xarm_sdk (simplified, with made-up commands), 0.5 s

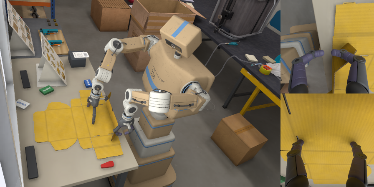R 464 -79 815, 9 0 -100, 8 100 1, 126, tips 0 -75 146, 0 75 146. L 341 151 842, -1 0 -100, 100 -7 -1, 16, tips 0 18 130, 0 -15 130. Base. Camera 862 961 1942, -44 -64 -62, -89 41 21
right.set_servo_cartesian([464.4, -79.5, 814.5, 179.4, 5.3, 175.6])
right.set_gripper_position(850)
right.move_thumb(0.0, -75.1, 145.6)
right.move_index(0.0, 74.5, 146.3)
left.set_servo_cartesian([340.6, 151.3, 841.7, -179.5, -0.1, 85.9])
left.set_gripper_position(108)
left.move_thumb(0.0, 17.6, 130.0)
left.move_index(0.0, -15.0, 130.2)
base.move(0.0, 0.0, 0.0)

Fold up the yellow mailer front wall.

right.set_servo_cartesian([462.6, -80.4, 798.0, 180.0, 4.9, 175.8])
right.move_thumb(0.0, -74.7, 146.3)
right.move_index(0.0, 74.5, 146.5)
left.set_servo_cartesian([364.1, 103.4, 848.0, -179.7, 0.0, 85.9])
left.set_gripper_position(386)
left.move_thumb(0.0, 42.6, 130.6)
left.move_index(0.0, -31.7, 130.6)
base.move(0.0, 0.1, 0.0)
